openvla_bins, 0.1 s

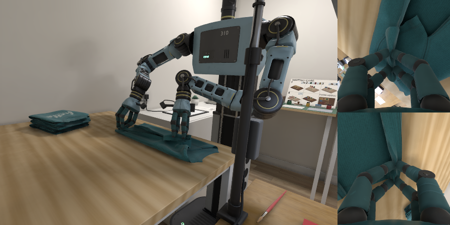R -210 59 845, -38 90 -19, -56 -39 -73, 0, tips 18 -5 131, 19 10 132, -19 8 133, -19 -7 131. L 40 83 693, -12 96 -25, 23 27 93, 0, tips 17 2 131, 19 -14 131, -19 -10 132, -19 5 132. Base. Camera 1114, 4 -98 -21

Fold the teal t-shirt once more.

128 128 128 128 128 128 1 128 128 128 128 128 128 128 128 128 128 128 128 128 130 129 127 124 129 1 128 128 128 128 128 128 128 128 128 128 128 128 128 128 128
